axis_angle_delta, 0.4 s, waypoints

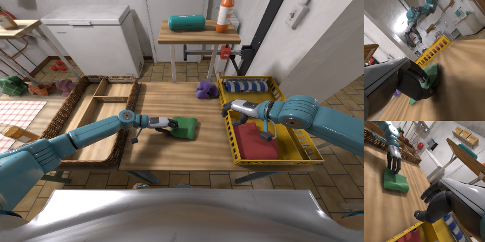R 414 -203 153, 13 11 -98, 76 63 18, 35, tips 15 22 124, 21 72 125, 4 72 125. L 426 52 26, 7 -49 -87, -12 86 -49, 27, tips 15 -26 124, 21 -68 125, 4 -68 126. Base. Head 0 57. Camera 127 0 582, 54 0 -84, 0 -100 0

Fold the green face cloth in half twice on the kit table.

right position: 0.0 0.0 0.0; gripper: 3.4; thumb: 0.0 0.1 0.0; index: 0.0 0.0 0.0; middle: 0.0 -0.1 0.0
left position: 0.0 -0.4 0.0; rotation: -1.00 0.06 -0.06 0.9; thumb: 0.0 -0.1 0.0; index: 0.0 0.0 0.0; middle: 0.0 0.0 0.0
base: 0.0 0.0 0.0
